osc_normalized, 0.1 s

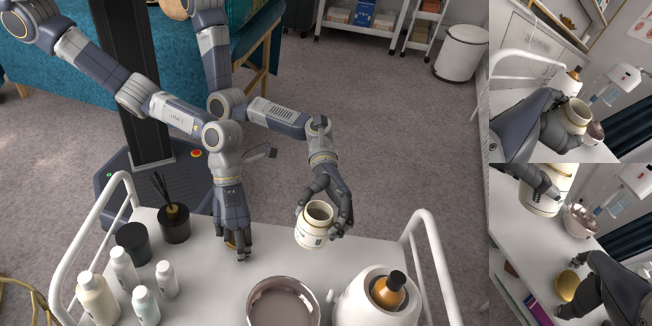R 611 113 599, 1 0 -100, 98 -18 1, 82, tips 15 0 124, 23 93 126, 7 100 125, -10 40 65, -22 39 59. L 701 241 707, 47 -84 -27, -88 -48 -5, 60, tips 16 -13 124, 21 -88 125, 4 -90 125, -12 -88 122, -27 -85 109. Camera 1054 -61 1287, -67 28 -69, 37 93 1

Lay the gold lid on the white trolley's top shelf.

[-0.002, -0.001, 0.000, 0.000, 0.000, 0.000, 0.67, 0.000, 0.040, -0.014, -0.001, -0.024, -0.004, 0.000, -0.023, -0.008, 0.000, -0.006, -0.003, 0.006, 0.000, -0.002, 0.000, 0.000, 0.000, 0.000, 0.000, 0.000, 0.05, 0.000, 0.000, 0.000, 0.000, 0.000, 0.000, 0.000, 0.000, 0.000, 0.000, 0.000, 0.000, 0.000, 0.000, 0.000]
